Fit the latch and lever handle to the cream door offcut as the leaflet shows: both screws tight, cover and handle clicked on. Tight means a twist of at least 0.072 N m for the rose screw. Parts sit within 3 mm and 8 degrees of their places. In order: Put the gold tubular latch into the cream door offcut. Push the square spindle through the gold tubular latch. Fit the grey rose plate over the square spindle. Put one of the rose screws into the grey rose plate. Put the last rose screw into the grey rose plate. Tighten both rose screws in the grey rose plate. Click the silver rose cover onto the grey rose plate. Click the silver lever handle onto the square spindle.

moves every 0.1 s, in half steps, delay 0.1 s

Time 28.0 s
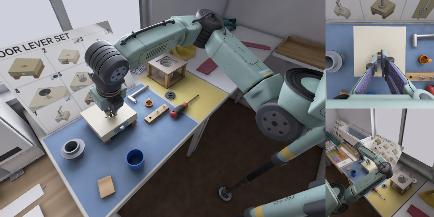C549 R456602339476594525569499572007e536548388

hold
R500500500
hold
hold
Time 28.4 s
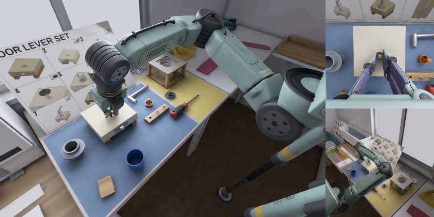C549 R457602339476594525569499572024e536548388

hold
R500498500
R500480500
R502462500
R506460505498502500500
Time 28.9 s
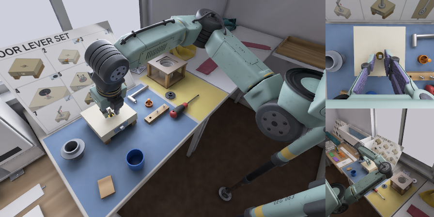C549 R456599339476594525569499572024e536546387

R515472511496508502500
R532484527492516501500e538494521
R550492543488526505512e561500535
R563498556484532517500e594514552
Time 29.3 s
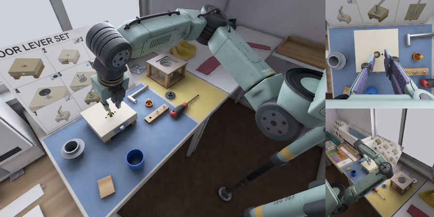C549 R461594343477595523575503566024e544545392

R571502560482534527500e619528561
R578502567478538520500e628536555
R582504569477542510500e619538540
R586506572476544500500e612534528
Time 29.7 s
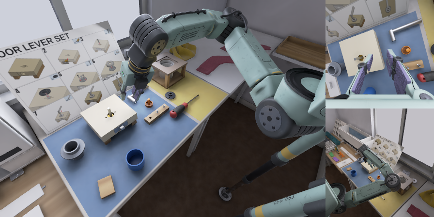C549 R475593355468593518586521547036e563550401

R588506572474544494500e605530517
R586506570475544486500e590520508
R588508570478546478500e574510500
R579512563481542468500e548498498
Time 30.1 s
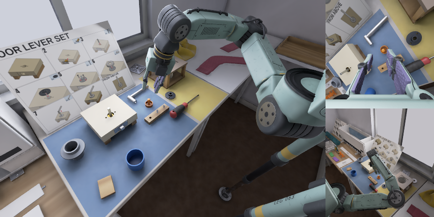C549 R495595371477597509597523508036e590557405

R569520556483538464500e533470491
R560536549488532473500e539468489
R554550545491528483500e547490492
R534550527495518494500
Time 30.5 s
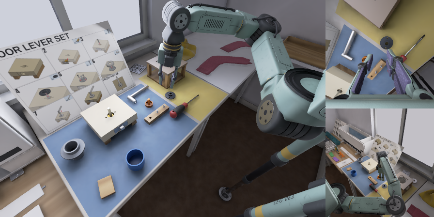C549 R510601383498600501598503481036e599553403

R515544513498510498500
R504524502
hold
R500500500
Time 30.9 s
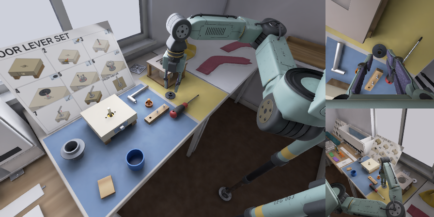C549 R513608385499600500597500474036e601556404

hold
R500502500
R500514500
R498528500500500498500
R498536502
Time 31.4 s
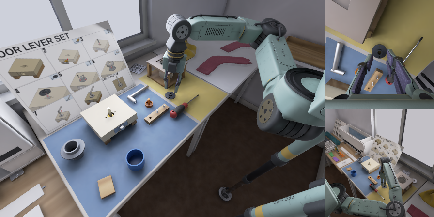C549 R513610385500600500597500474036e601558404

R500538502e500514502
R500534500e504508500
R500526500e502506500
R500512500e502510502
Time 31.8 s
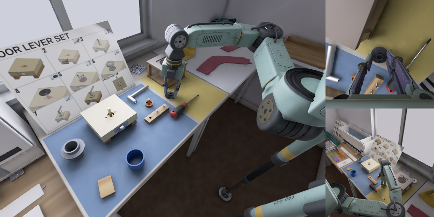C549 R513617386501600500597499474036e601560404

Re502502500
hold
R500502500500500500464
R500500500
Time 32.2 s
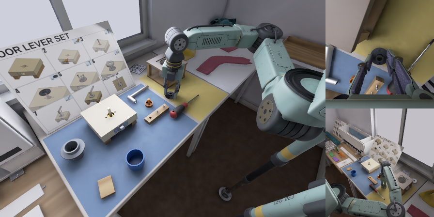C549 R513618386500600500597500474036e601561404

hold
hold
hold
hold
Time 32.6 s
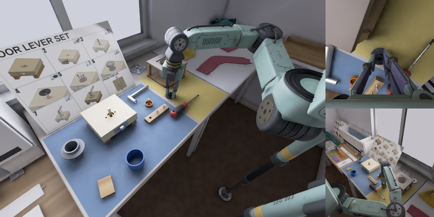C549 R513618386500600500597500474019e601561404

hold
hold
hold
hold
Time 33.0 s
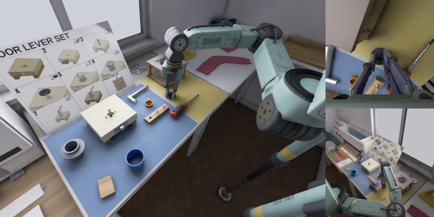C549 R513618386500600500597500474018e601561404

R500478500
R498452498
R493426493
R485410489500504500500e476452494
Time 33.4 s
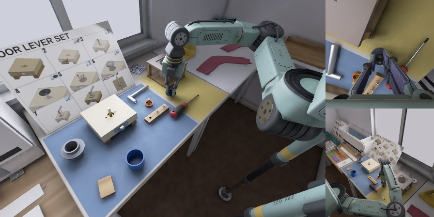C549 R512609385500600500597500474018e600557404

R470410477500508500500e460444493
R457422466502508502500e450450494
R451446462507510515500e466464493
R445464459512512529500e488482497
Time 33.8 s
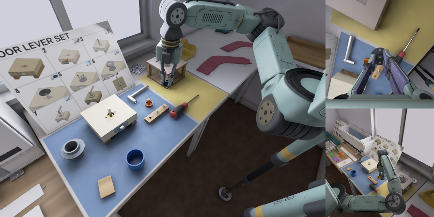C549 R504593379496600502595504469018e592547402

R436480452513514539500e490488497
R423490443512516541500e476486498
R417496437507518531500e444480495
R414498432500518518500
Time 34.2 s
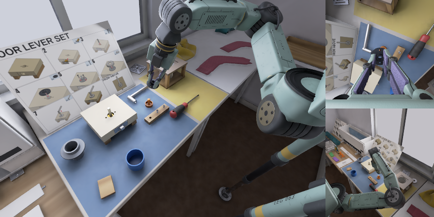C549 R492590369474596512587529461018e589544402

R414500430495518508500e386504492
R414502430492518503500e379512485
R416504430489518493500
R419502435487518483500
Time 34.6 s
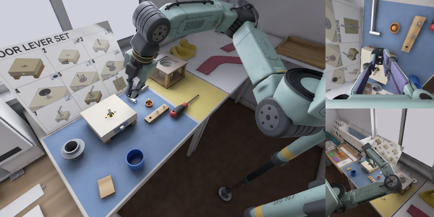C549 R471590353473596511580529447018e561543398

R427502439483518466500
R440502447480516458500
R446502451485512469500e401506441
R448504457493512485500e432498450
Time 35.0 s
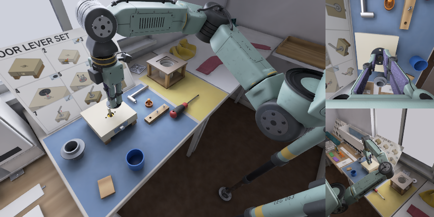C549 R457591341499600501577501436018e535544386

R457504466498510496500
R466506473500508500500
R483506486
hold
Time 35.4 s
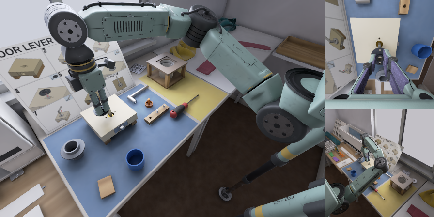C549 R450592336501600500573499431018e527544379

R500498500500500502500
hold
R500500500
hold
R507500509
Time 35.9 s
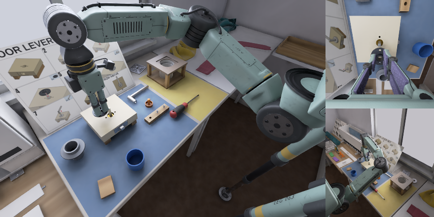C549 R450592336501600500573500431018e528544380

R516500519
R522502526
R522502524
R517506518
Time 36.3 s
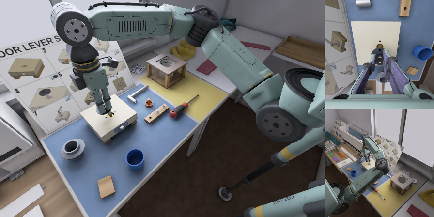C549 R454592340500600500573500431018e532544384

R507512509e509500507
R502512502
hold
hold
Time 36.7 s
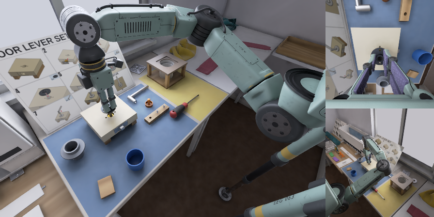C549 R455594341501600500573500431018e533544385

hold
R500514500
R500528500
R500536500
R500532500
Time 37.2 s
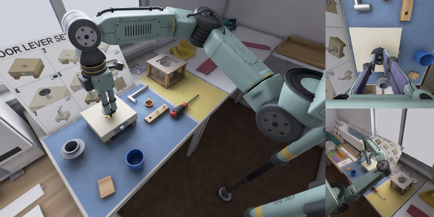C549 R455597341501600500573500431018e533546385

R500526500
R500518500
R500510500
hold
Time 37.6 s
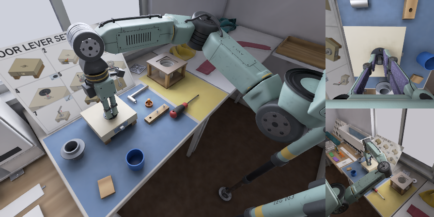C549 R455603341501600500573500431018e533549386

hold
R500502500500500500514
hold
hold
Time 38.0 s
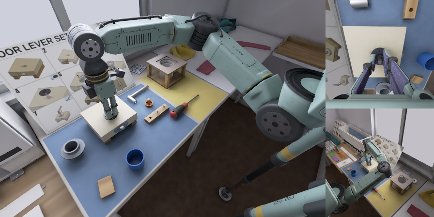C549 R455603341501600500573500431021e533549386

hold
hold
hold
R500490500e502490498
R500472500e503480494
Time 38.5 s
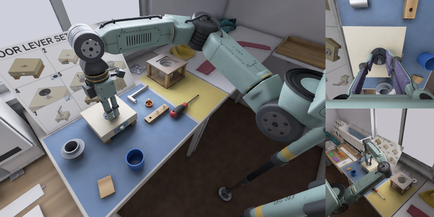C549 R455603341500600500573500431032e533549386

R500456500e503474492
R502456500
R512470505
R531484513500502500500
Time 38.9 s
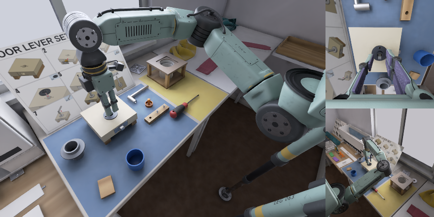C549 R456595341500600500573500431032e534544385

R544496520501504506500
R544504522506506519500
R546508522509506533486e591488544
R550508524512504543500
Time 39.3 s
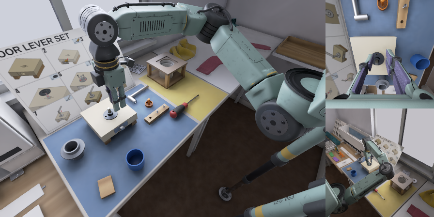C549 R464594345491600503570509429032e548543393

R566510530511506539500
R579516535504506522500
R587520538498508502500e598514527
R585520536493508485500e575508515
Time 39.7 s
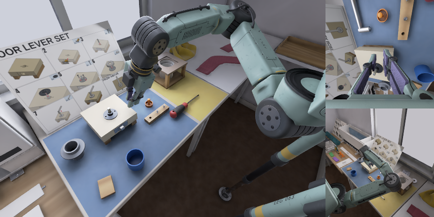C549 R479597352469595510563528427018e572545401

R576518531488506471500
R562516523484506454500
R552514521486504455500
R550514520491504469500
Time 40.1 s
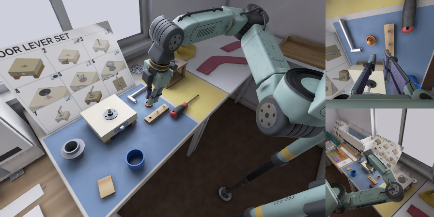C549 R494601358491600503563508423018e577546402

R548516520495504486500e534506505
R541518516498504496500e538506503
R525514510e528504502
hold
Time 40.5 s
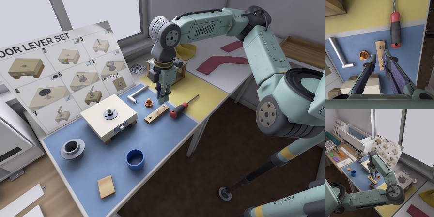C549 R502604361500600500561500421018e583548403

R502502502
hold
R500500500
R500510500
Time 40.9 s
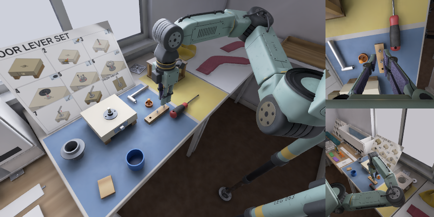C549 R504605362500600500561500421018e584548403

R500530498
R500542498500502500500
R500542498
R500528500
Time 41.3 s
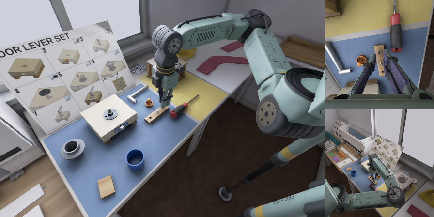C549 R504610362500600500561500421018e584551404

R500512500
hold
hold
R500500500500500500482
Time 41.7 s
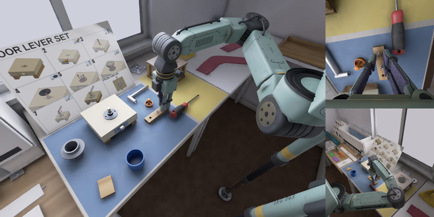C549 R504614362500600500561500420018e583553404

hold
hold
hold
hold
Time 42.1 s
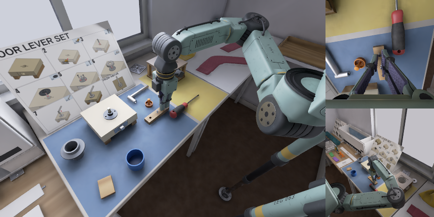C549 R504614362500600500561500420008e583553404

hold
hold
hold
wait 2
R500482500e502486496
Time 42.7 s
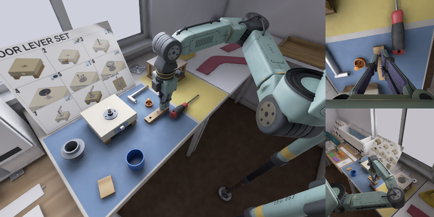C549 R504614362500600500561500420008e583553404

R498460500e501472492
R496436500
R492420497
R481408490500502498500
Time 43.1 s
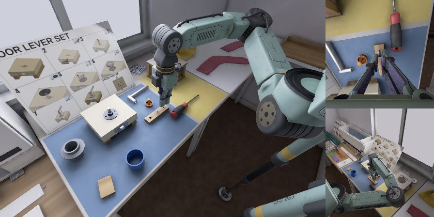C549 R503606362500600500560500420008e584548403

R467410485500504500500e464452481
R458426480502506504500e462454481
R454446478503506512500e467474487
R448466477509506531500e482510502
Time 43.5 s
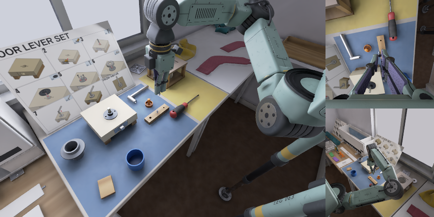C549 R497588359499600500558501419008e578539400

R442478477514508547500e495522508
R428486470510510543500e476512502
R413490462504512528500e432516494
R404498455499512512500e401514483
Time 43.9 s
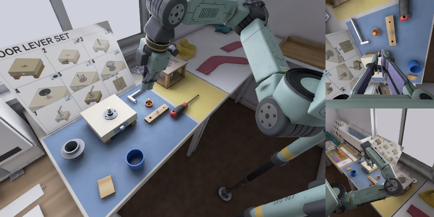C549 R485582354474596509551521416008e573541400

R407504456496512498500e394500469
R419504461490512479500e390488454
R433506466485510463500
R442512471486508459500
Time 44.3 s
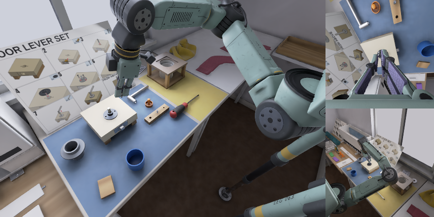C549 R464582344481598506543514411008e544541390

R454518476491506469500
R454532476495508484500
R452546476499508494500
R465550485e473518486
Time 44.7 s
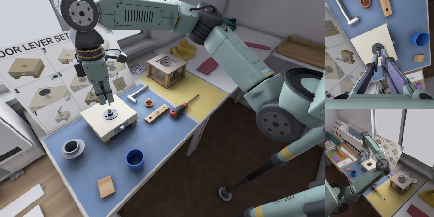C549 R454587338501600500539500408008e529545381

R485542493500502502500
R496520498
R500508500
hold
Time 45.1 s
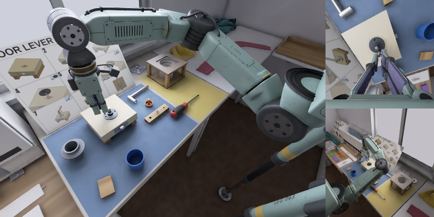C549 R450594337500600500538500408008e528547381

hold
R500508500
R500516500
R500518502
